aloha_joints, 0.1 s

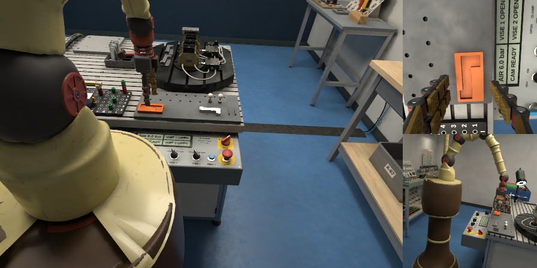R joints 15 23 40 89 1 28 88, 557 -134 987, 0 1 -100, -97 23 0, 65. Torso joints 410. Base. Camera -250 -154 1505, 72 -18 -67, -21 -98 4
[0.253, 0.402, 0.697, 1.550, 0.014, 0.486, 1.535, 0.50, 0.410, 0.000, 0.000, 0.000]

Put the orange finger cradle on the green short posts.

[0.255, 0.417, 0.703, 1.542, 0.004, 0.473, 1.543, 0.50, 0.410, 0.000, 0.000, 0.000]
